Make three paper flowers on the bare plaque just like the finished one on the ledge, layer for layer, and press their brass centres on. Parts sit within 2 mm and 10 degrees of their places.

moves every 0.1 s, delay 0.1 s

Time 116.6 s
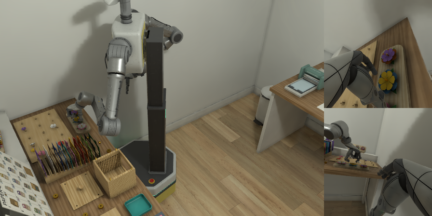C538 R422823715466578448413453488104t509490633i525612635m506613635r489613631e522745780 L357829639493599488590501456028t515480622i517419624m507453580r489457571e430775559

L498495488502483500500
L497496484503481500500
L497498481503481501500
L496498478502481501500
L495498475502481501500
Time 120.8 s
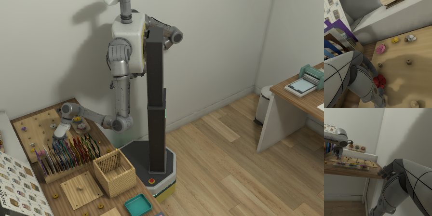C538 R422823715466578448413453488104t509490633i525612635m506613635r489613631e522745780 L345835590493600506541498591019t516474622i517424624m507453580r489457571e443790584

L500498500t500497499i500504499m500500496
L500496500t500497499r500500497
L501492500t500497499m500500497r500499498
L501490500t500498500i500503500r500499498e499499496
Lm500500498
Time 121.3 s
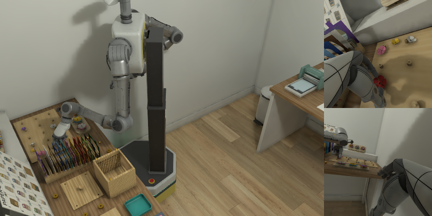C538 R422823715466578448413453488104t509490633i525612635m506613635r489613631e522745780 L345833589493600506541498591017t516473622i518427623m507453575r489456567e443790584

Lt500497500r500500499
hold
Li500503499
L500498500500501500500
L501494500500506501500
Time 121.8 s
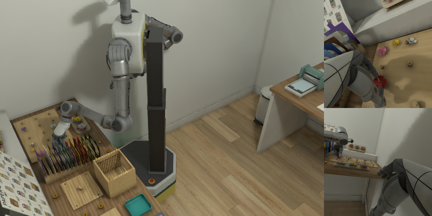C538 R422823715466578448413453488104t509490633i525612635m506613635r489613631e522745780 L345832590493600506541498591016t516472622i518428624m507453574r489456566e442789583

L502490501500511501500
L504483505501515501500
L508478512502518501500
L514478522502519501500e515489481
L520482530501519501500e516491485
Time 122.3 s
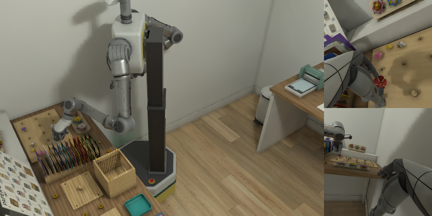C538 R422823715466578448413453488104t509490633i525612635m506613635r489613631e522745780 L347825593493599508561497579015t516472622i518428624m507453574r489456566e446786576

L524488535502519501500e519493490
L525493538502519501500e519494493
L526497538502519501500e519493494
L526500538502519501500e518493495
L526501536502519501500e516493494
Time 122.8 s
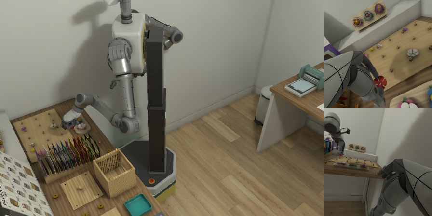C538 R422823715466578448413453488104t509490633i525612635m506613635r489613631e522745780 L359820611495599512584498554015t516472622i518429624m507453574r489456566e455782571

L524502534502518500500e513493493
L520504528502517500500e509492491
L514508522502516500500
L508511512502511500500
L502512504
